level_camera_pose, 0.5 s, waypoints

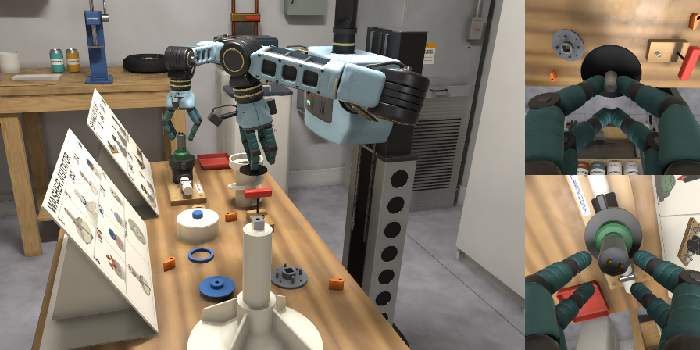R -229 408 1356, 0 100 -1, -100 0 2, 38, tips 18 -27 131, 19 27 131, -19 27 131, -19 -27 131. L 6 338 948, 20 98 6, -27 0 96, 6, tips 19 9 130, 19 -13 130, -19 -7 130, -19 4 130. Base. Camera 568, 1 37 93, 100 -2 0
R443602589500600499400500502038t500500500i500500500m500500500r500500500 L501584487520598506473500596006t500500500i500500500m500500500r500500500 B500500500

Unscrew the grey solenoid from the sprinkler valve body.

R446602587500600499442501581038r500501500 L501584487520598505473500596000t500487494i500521489m500520489r500481488
